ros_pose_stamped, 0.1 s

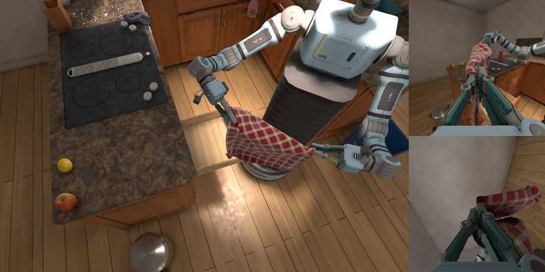R 522 -250 1289, 48 84 -26, -16 -21 -96, 2. L 481 49 1246, 17 -98 -5, -99 -17 -1, 3. Camera 923 -159 1970, -39 -20 -90, -45 89 0
right_pose: {position: {x: 0.5223, y: -0.2496, z: 1.2889}, orientation: {x: -0.763, y: 0.219, z: -0.147, w: 0.590}}
right_gripper: {position: 0.0022}
left_pose: {position: {x: 0.4805, y: 0.0490, z: 1.2464}, orientation: {x: 0.552, y: -0.467, z: 0.530, w: 0.442}}
left_gripper: {position: 0.0034}

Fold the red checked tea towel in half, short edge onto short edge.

right_pose: {position: {x: 0.5220, y: -0.2377, z: 1.3086}, orientation: {x: -0.766, y: 0.223, z: -0.149, w: 0.584}}
right_gripper: {position: 0.0000}
left_pose: {position: {x: 0.4826, y: 0.0498, z: 1.2422}, orientation: {x: 0.548, y: -0.462, z: 0.535, w: 0.448}}
left_gripper: {position: 0.0000}
